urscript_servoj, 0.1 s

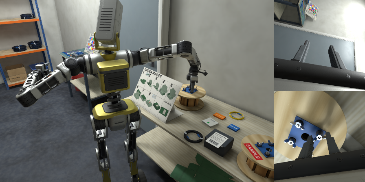R joints 67 144 -107 103 104 -56 -116, -18 -605 954, 0 0 -100, -93 38 0, 33. L joints -52 57 47 120 -26 20 4, 419 394 1128, 91 -41 0, 0 0 100, 50. Torso joints 479. Base. Camera -1119 223 1620, 84 -29 -46, -34 -94 -2
servoj([1.1634, 2.5203, -1.8726, 1.8022, 1.8146, -0.9848, -2.0271]) # right
rq_move(179) # right
servoj([-0.9123, 0.9945, 0.8219, 2.0907, -0.4533, 0.3489, 0.0776]) # left
rq_move(139) # left
set_torso([0.479])
set_base([0.000, 0.000, 0.0000])

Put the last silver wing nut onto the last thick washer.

servoj([1.1674, 2.5159, -1.8815, 1.8003, 1.8098, -0.9778, -2.0249]) # right
rq_move(255) # right
set_base([0.000, 0.000, -0.0003])
